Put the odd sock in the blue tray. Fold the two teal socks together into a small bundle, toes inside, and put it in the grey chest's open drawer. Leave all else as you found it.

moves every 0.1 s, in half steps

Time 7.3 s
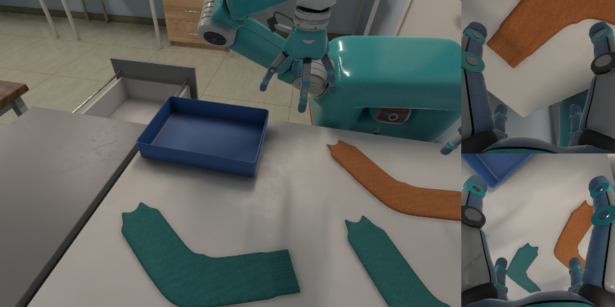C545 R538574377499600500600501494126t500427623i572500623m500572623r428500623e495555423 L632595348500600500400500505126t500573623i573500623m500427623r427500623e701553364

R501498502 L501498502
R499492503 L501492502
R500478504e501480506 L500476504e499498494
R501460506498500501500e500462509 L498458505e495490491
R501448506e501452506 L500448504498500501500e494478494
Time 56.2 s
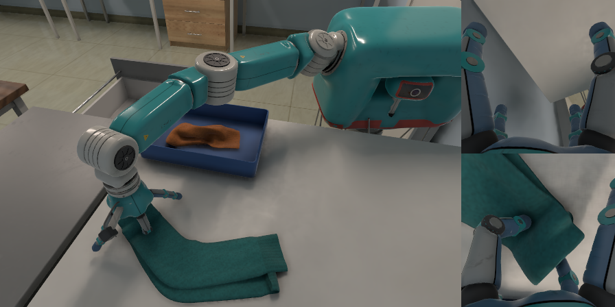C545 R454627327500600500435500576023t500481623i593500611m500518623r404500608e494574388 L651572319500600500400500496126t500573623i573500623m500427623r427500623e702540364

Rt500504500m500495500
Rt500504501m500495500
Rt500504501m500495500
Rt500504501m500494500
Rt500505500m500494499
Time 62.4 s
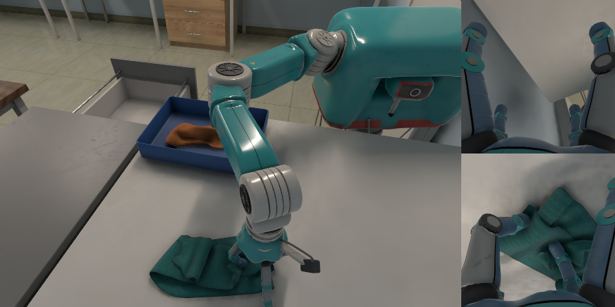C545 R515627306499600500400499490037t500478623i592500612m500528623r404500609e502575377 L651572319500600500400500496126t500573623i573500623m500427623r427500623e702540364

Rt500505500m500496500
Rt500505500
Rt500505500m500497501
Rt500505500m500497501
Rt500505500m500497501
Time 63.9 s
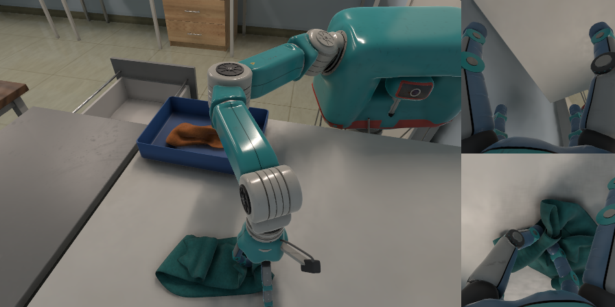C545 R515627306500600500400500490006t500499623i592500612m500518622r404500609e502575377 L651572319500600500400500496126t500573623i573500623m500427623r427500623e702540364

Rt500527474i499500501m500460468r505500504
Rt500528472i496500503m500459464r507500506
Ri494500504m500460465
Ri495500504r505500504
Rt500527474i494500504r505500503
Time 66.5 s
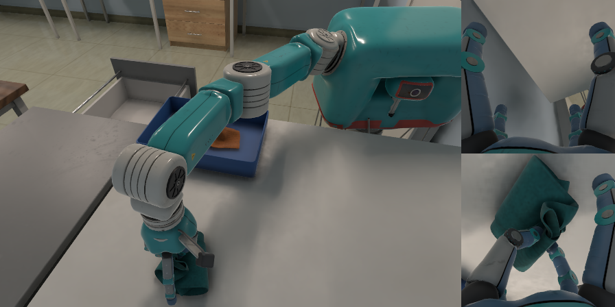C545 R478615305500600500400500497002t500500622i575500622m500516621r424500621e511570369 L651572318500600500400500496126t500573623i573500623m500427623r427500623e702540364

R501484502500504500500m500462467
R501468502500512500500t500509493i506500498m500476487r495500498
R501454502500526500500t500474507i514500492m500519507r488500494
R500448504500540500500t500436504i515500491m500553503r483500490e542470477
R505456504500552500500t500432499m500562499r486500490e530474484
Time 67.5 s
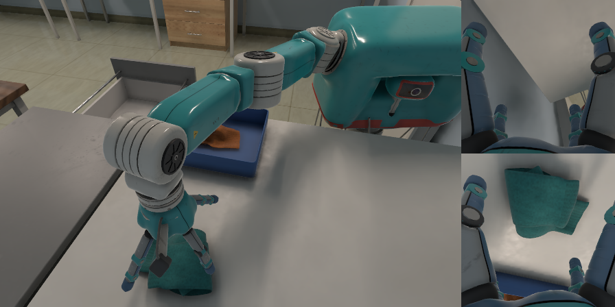C545 R480604305500600500425500566126t500427623i596500609m500573623r404500608e515563367 L651572318500600500400500496126t500573623i573500623m500427623r427500623e703539364

R503500505500564500500
R505500504500564500500
R506502503500564500500
R505506504499562498500
R505520504499560498500
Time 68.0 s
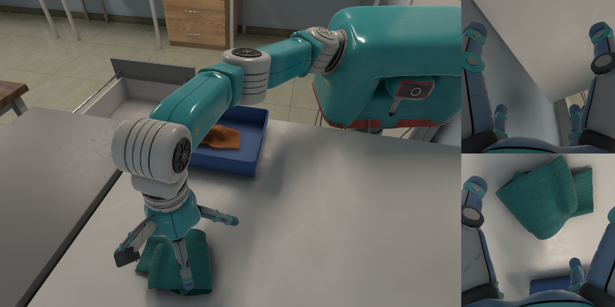C545 R481605306500600500475500597126t500428623i596500608m500573623r404500608e509564372 L651572319500600500400500496126t500573623i573500623m500427623r427500623e703539364

R504538503502554499500
R504560503502536499500
R503572501500516500500e482528512
R499564503
R499544503
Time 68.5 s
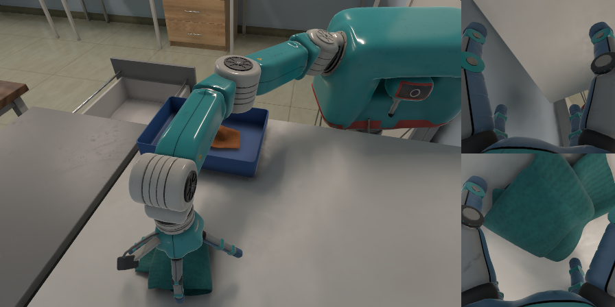C545 R481621306500600501502499600126t500428623i596500608m500573623r404500608e505571374 L651573318500600501400500496126t500573623i573500623m500427623r427500623e702540364

R501522502
hold
hold
hold
R499500503t500506500m500495500
R497508504
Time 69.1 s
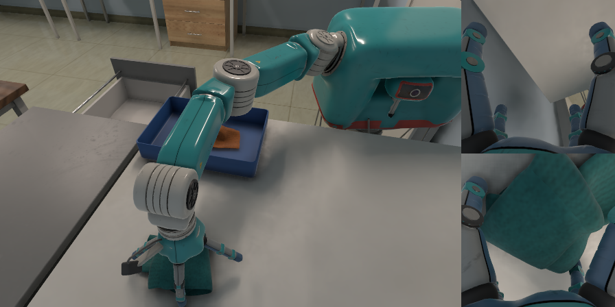C545 R481625306500600500502500600126t500429623i596500608m500572623r404500608e504572375 L651572319500600500400500496126t500573623i573500623m500427623r427500623e702540364

R496512502t500505500m500496500
R496512502t500504500m500496500
R499508503m500496500
Rt500503500m500496500
R501500502t500502500m500496500
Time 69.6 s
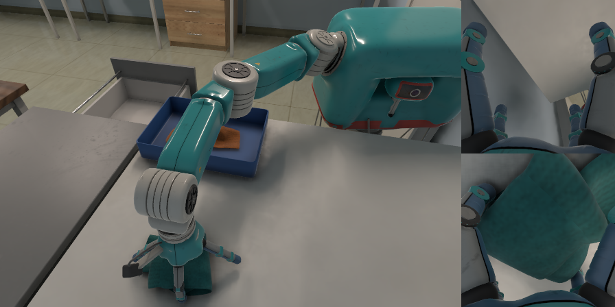C545 R481627307500600501502499600115t500437623i596500608m500565623r404500608e504573375 L651572319500600500400500496126t500573623i573500623m500427623r427500623e702540364

Rt500503500m500495500
Rt500503500m500495500
Rt500503500m500494500
Rt500503500m500494500
Rt500503500m500493500
R500502500t500503500m500493501
Rt500503500m500493501
R500500500t500504500m500492501
hold
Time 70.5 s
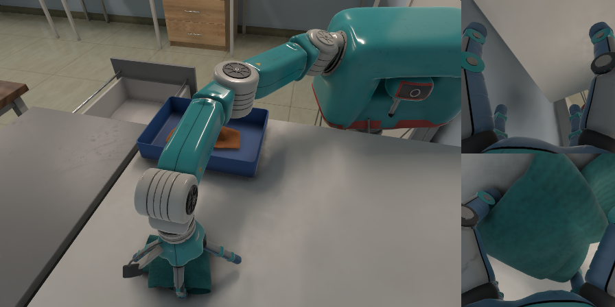C545 R481627307500600501502499600101t500443623i596500608m500558622r404500608e504574375 L651572319500600500400500496126t500573623i573500623m500427623r427500623e702540364

Rt500504501
Rm500493501
Rt500503500
Rt500503500m500494501
Rt500503500
Rt500503500
R500500500t500503500
Rt500503500m500499500
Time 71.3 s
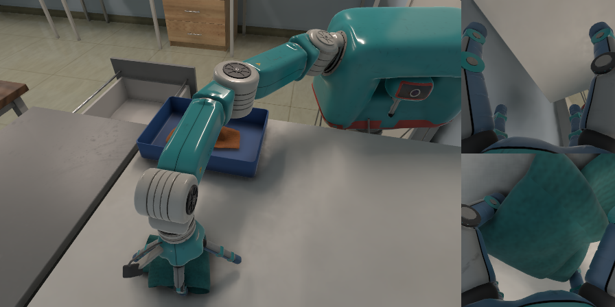C545 R481627307500600501502499600093t500449623i596500608m500555623r404500608e504574375 L651572319500600500400500496126t500573623i573500623m500427623r427500623e702540364

Rt500503500
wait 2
R499500503t500511500i498500502m500478500r501500501
Rt500526496i495500504m500458492r504500503
Rt500536489i495500504m500445480r506500505
Rt500536484i495500504m500453474r505500504
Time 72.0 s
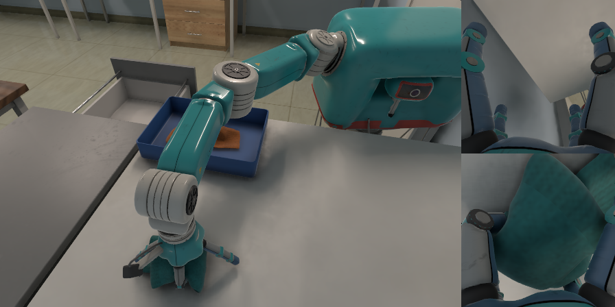C545 R481628307500600501502499600020t500479617i592500612m500512613r408500612e504574375 L651573318500600500400500496126t500573623i573500623m500427623r427500623e702540364

Rt500528486i495500504m500469481r505500504
R501498502t500519492i495500504m500484494r505500504
Rt500516493i494500504m500488499r506500504
R498500501t500519490i494500504m500484494r506500504
R498500501t500523486i494500504m500480489
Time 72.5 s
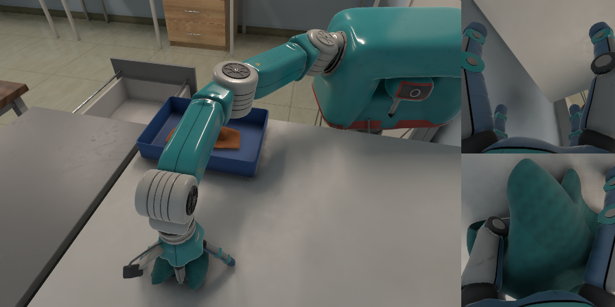C545 R481628307500600500502500600001t500487619i584500618m500502611r416500618e504574375 L651572319500600500400500496126t500573623i573500623m500427623r427500623e702540364

R501502502t500526484i494500503m500479487r504500503
R501502502t500527482m500477485
Rt500528480i497500502m500476483r502500501
Rt500529479i496500502m500475481r498500499
R501504502t500530478m500474480
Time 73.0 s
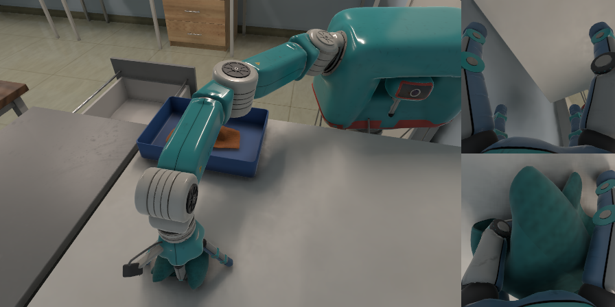C545 R481627307500600500502500600001t500488622i578500621m500502614r419500620e504574375 L651572319500600500400500496126t500573623i573500623m500427623r427500623e702540364

R500502500t500530477i499500500m500474479
Rt500530476i499500500m500473477
Ri499500500m500472476
R501502502t500530475
hold
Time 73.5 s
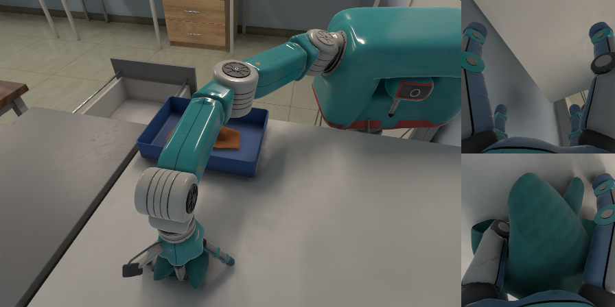C545 R481627307500600500502500600001t500488623i575500622m500503615r416500618e504573375 L651572319500600500400500496126t500573623i573500623m500427623r427500623e702540364

hold
hold
R500500500
hold
hold
R499502503
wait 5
R501500502
hold
hold
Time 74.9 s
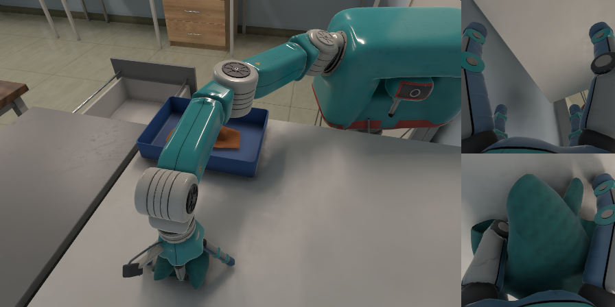C545 R481627307500600500502500600002t500488623i575500622m500503615r416500618e504573375 L651572319500600500400500496126t500573623i573500623m500427623r427500623e702540364

R499474503
R496446505
R480420518498502501500
R461410533499504503500
R432430555497506504500
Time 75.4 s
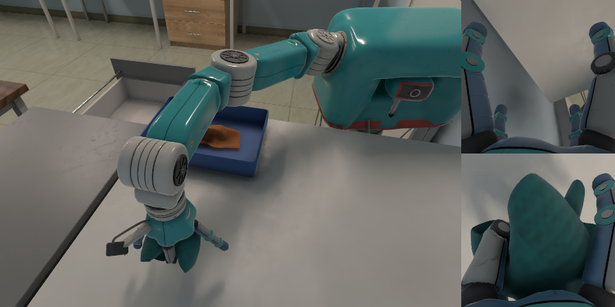C545 R477613310499600500503500600002t500488623i575500622m500503616r416500618e503567377 L651572319500600500400500496126t500573623i573500623m500427623r427500623e702540364

R411462571497508506500
R399484582497508506500
R397492583498508505500
R399496582498508505500
R399496582497508506500
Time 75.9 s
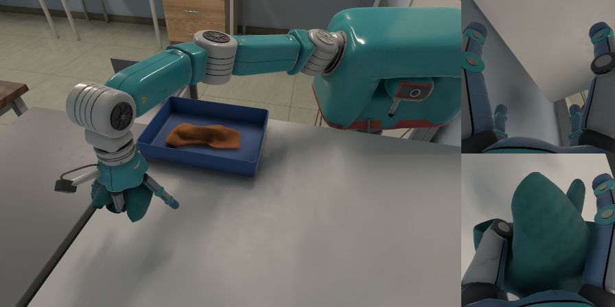C545 R451608331494600498511502599002t500488623i575500622m500503615r416500618e492564393 L651572318500600500400500496126t500573623i573500623m500427623r427500623e702540364

R398496585497508506500
R402494588497510506500
R407496592498508505500
R411498596499508507500
R417498602499508507500
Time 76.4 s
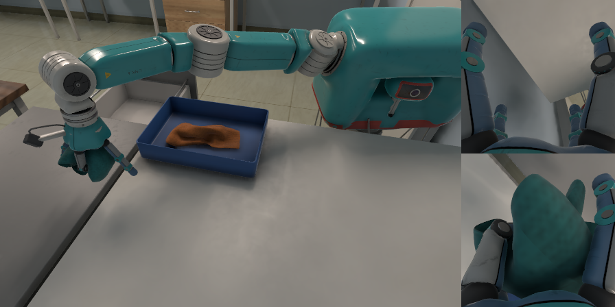C545 R426608355489599497518505598002t500488623i575500622m500503615r416500618e488564401 L651572318500600500400500496126t500573623i573500623m500427623r427500623e702540364

R424498607501506506500
R434500613503506505500
R443502617506506506500
R451502623507506505500
R459502625507504505500
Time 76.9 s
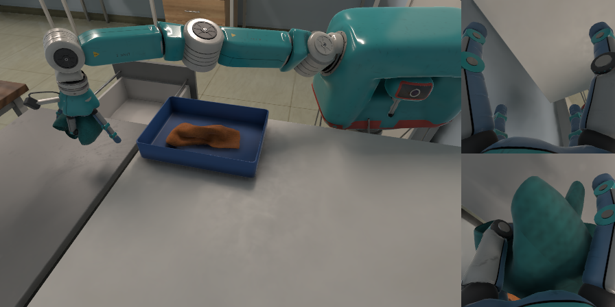C545 R409609386484599501523503597002t500488623i575500622m500503616r416500618e485565412 L651572319500600500400500496126t500573623i573500623m500427623r427500623e702540364

R470504624509504504500
R479502625509502504500
R488504625511502503500
R495504628511504503500
R498506631513502502500m500471474
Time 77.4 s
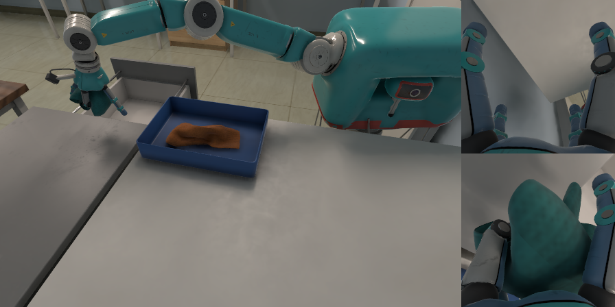C545 R405610419481597511525494597002t500488623i575500622m500503616r416500618e485554429 L651572319500600501400500496126t500573623i573500623m500427623r427500623e702540364

R501506632513502502500e511470537
R500508630513502502500e508482532
R502508629513502502500
R502504624513502502500
R501504611511500503500
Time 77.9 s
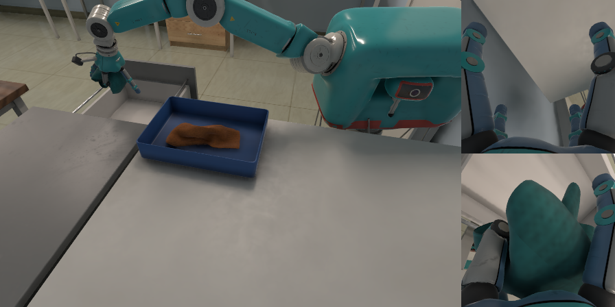C545 R405613453479595522526484595002t500488623i575500622m500503616r416500618e487549437 L651572319500600500400500496126t500573623i573500623m500427623r427500623e702540364

R499504585510500501500
R499502560507502501500
R499500532
R500498512503500501500
hold
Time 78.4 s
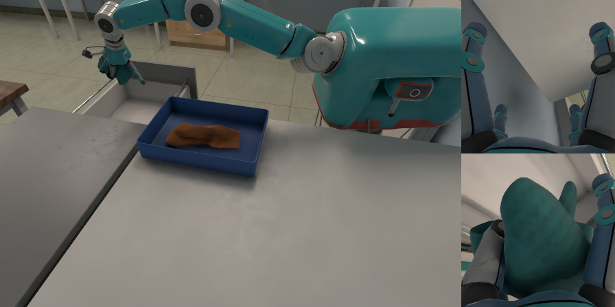C545 R405614467478594526527480594002t500488623i575500622m500504616r416500618e487551438 L651572319500600500400500496126t500573623i573500623m500427623r427500623e702540364

hold
hold
hold
R501498502
R501500502
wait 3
R502522499
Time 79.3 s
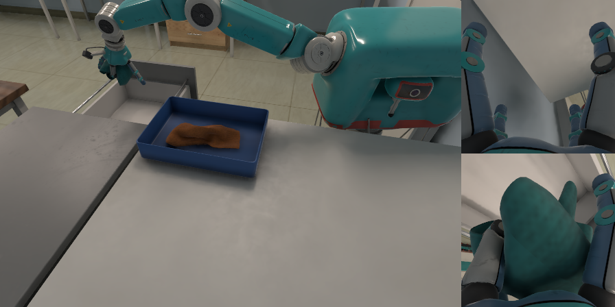C545 R406614467478594527527479594002t500488623i575500622m500504617r416500618e487551438 L651572319500600500400500496126t500573623i573500623m500427623r427500623e702540364

R504552498
R504580498
R504596498
R504606498
R503608501e480570477
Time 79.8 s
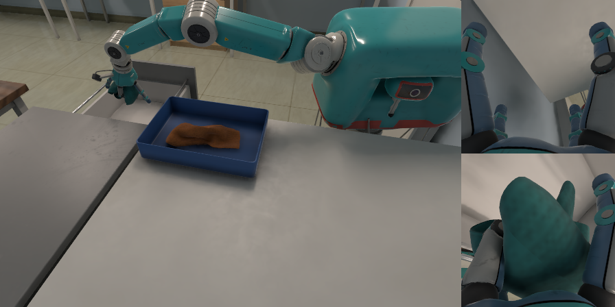C545 R406636466479594527527480594002t500488623i575500622m500504617r416500618e483561432 L651572319500600500400500496126t500573623i573500623m500427623r427500623e702540364

R502608504e484572495
R504616507e483582507
R502616508e491586512
R498598501e498582513
R501582502e498580513
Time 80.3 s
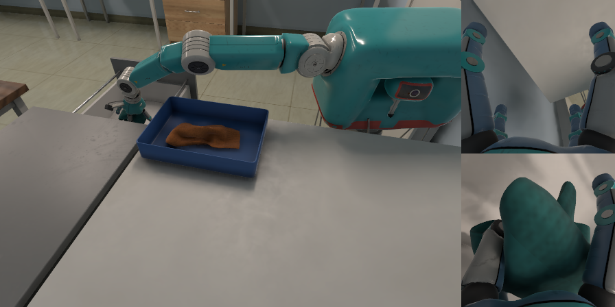C545 R407664467479594527527479594002t500489622i575500622m500504617r416500618e480582433 L651572319500600500400500496126t500573623i573500623m500427623r427500623e702540364

R500568500
R501556502
R502544499
R501522502
R500506500
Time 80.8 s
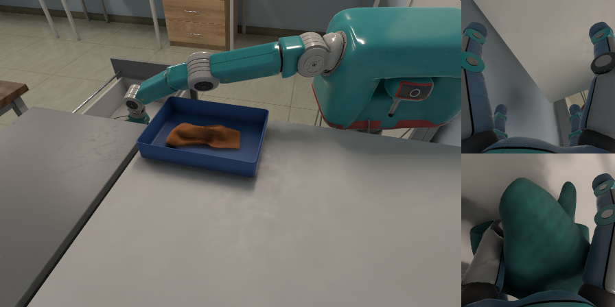C545 R407678467478594527527479594002t500489622i575500622m500504617r416500618e481596437 L651572319500600500400500496126t500573623i573500623m500427623r427500623e702540364

hold
hold
hold
R501494502t500526480i502500499m500474479r498500499
R499492503t500502497i509500496m500499500r494500496
R498490501t500466504i513500493m500539510
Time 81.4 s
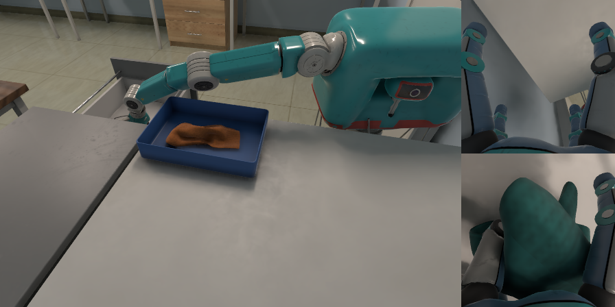C545 R407678467478594527527479594003t500487623i578500621m500504617r414500617e481596436 L651572319500600500400500496126t500573623i573500623m500427623r427500623e702540364

R500490500t500451502i515500491m500558507r490500492
R500490500t500449497i511500492m500563499
R500490500t500473495i509500493m500535496r494500495
R500486500t500492498i504500497m500513497
R500476500t500501500m500501499
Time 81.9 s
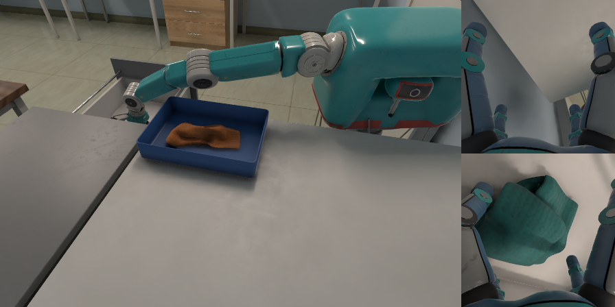C545 R407675467478594527527479594118t500434622i594500611m500566623r405500610e481593436 L651572319500600500400500496126t500573623i573500623m500427623r427500623e702540364

R500452500i502500498m500499500
R499426503t500501500m500499500r499500499
R499402503
R500390500i501500499
R500384500
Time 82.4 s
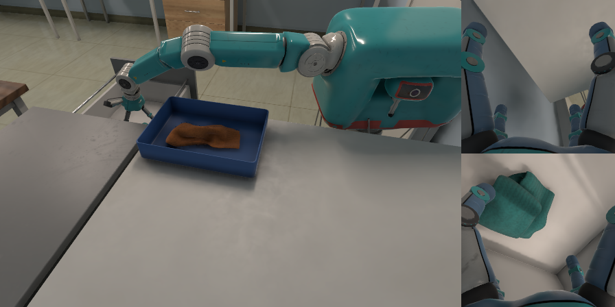C545 R406655467478594527527479594116t500436623i596500609m500565623r405500610e480574433 L651572319500600500400500496126t500573623i573500623m500427623r427500623e702540364

R500384500
R501388502
R501394502
R499416503
R498440501
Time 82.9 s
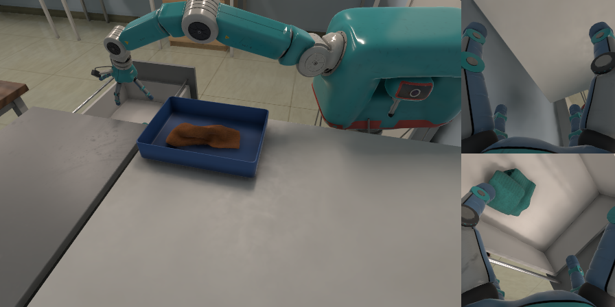C545 R407627467478594527527479594116t500436623i596500608m500565623r405500610e484556433 L651572319500600500400500496126t500573623i573500623m500427623r427500623e702540364

R500468500
hold
hold
hold
hold
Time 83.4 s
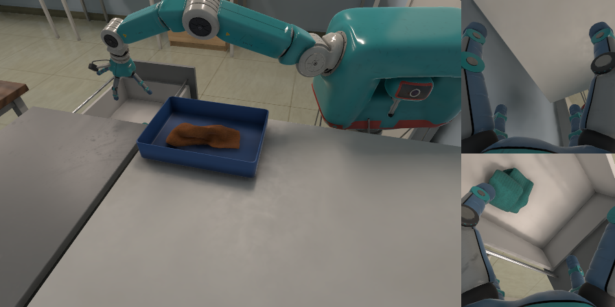C545 R407624466478594527527479594116t500436623i596500608m500565623r405500610e485554433 L651572319500600500400500496126t500573623i573500623m500427623r427500623e702540364

hold
hold
hold
hold
hold
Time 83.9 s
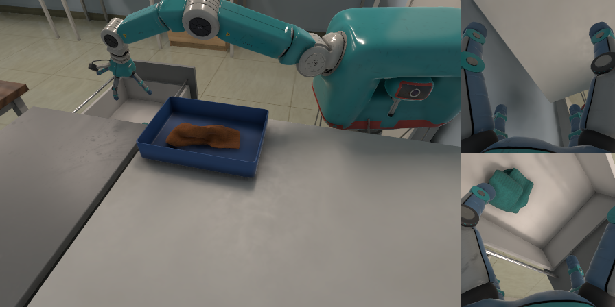C545 R407624466478594527527479594116t500436623i596500608m500565623r405500610e485554433 L651572319500600500400500496126t500573623i573500623m500427623r427500623e702540364

hold
hold
hold
hold
hold
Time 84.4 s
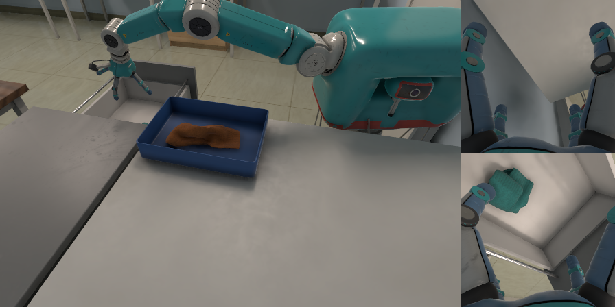C545 R407624466478594527527479594116t500436623i596500608m500565623r405500610e485554433 L651572319500600500400500496126t500573623i573500623m500427623r427500623e702540364

hold
hold
hold
hold
hold
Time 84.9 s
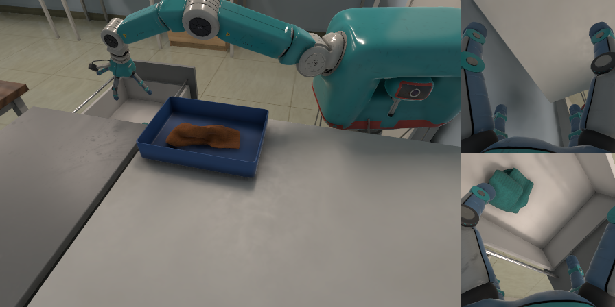C545 R407624466478594527527479594116t500436623i596500608m500565623r405500610e485554433 L651572319500600500400500496126t500573623i573500623m500427623r427500623e702540364

done
